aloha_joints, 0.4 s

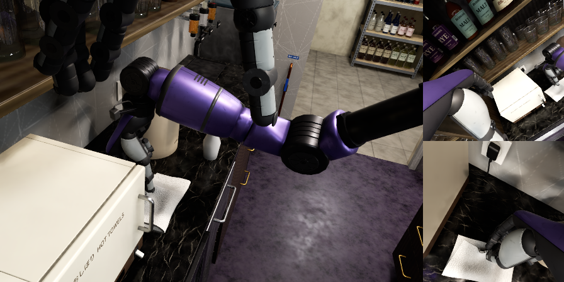R joints 38 16 -9 69 18 -102 16, 774 -448 963, -56 14 -82, 80 -20 -57, 3, tips 26 73 217, 41 99 219, 11 105 218, -18 74 100, -38 71 91. L joints 113 14 -81 117 -101 101 -80, 560 -38 1508, 0 0 -100, -100 0 0, 168, tips 26 18 216, 37 -182 218, 7 -183 219, -22 -184 213, -49 -181 180. Torso joints 740. Camera 442 299 1671, 17 -82 -54, -95 -28 12
[1.972, 0.245, -1.409, 2.037, -1.756, 1.769, -1.389, 1.00, 0.026, 0.018, 0.216, 0.037, -0.182, 0.218, 0.007, -0.183, 0.219, -0.022, -0.184, 0.213, -0.049, -0.181, 0.180, 0.655, 0.288, -0.154, 1.211, 0.322, -1.787, 0.280, 0.02, 0.026, 0.073, 0.217, 0.041, 0.099, 0.219, 0.011, 0.105, 0.218, -0.018, 0.074, 0.100, -0.038, 0.071, 0.091, 0.740]

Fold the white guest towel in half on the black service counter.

[1.971, 0.245, -1.410, 2.037, -1.756, 1.768, -1.389, 1.00, 0.026, 0.018, 0.216, 0.037, -0.182, 0.218, 0.007, -0.183, 0.219, -0.022, -0.184, 0.213, -0.049, -0.181, 0.180, 0.678, 0.289, -0.174, 1.182, 0.335, -1.778, 0.220, 0.18, 0.026, 0.054, 0.217, 0.041, 0.110, 0.219, 0.011, 0.109, 0.219, -0.018, 0.069, 0.114, -0.037, 0.068, 0.103, 0.740]
